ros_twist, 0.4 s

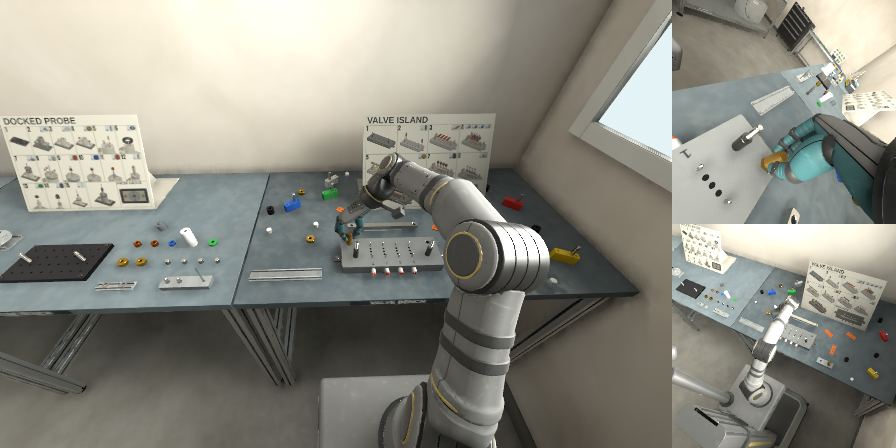R 481 105 60, 0 -1 -100, -13 99 -1, 10, tips 12 26 105, 18 50 106, 3 48 105. Base. Camera 22 155 552, 72 -2 -70, -3 -100 0

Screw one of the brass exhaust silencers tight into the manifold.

twist: {linear: {x: 0.001, y: 0.000, z: -0.002}, angular: {x: -0.01, y: 0.00, z: -2.04}}
gripper: {position: 0.000}
thumb: {thumb_x: 0.000, thumb_y: 0.000, thumb_z: 0.000}
index: {index_x: 0.000, index_y: 0.000, index_z: 0.000}
middle: {middle_x: 0.000, middle_y: 0.000, middle_z: 0.000}
cmd_vel: {linear: {x: 0.000, y: 0.000}, angular: {z: 0.000}}
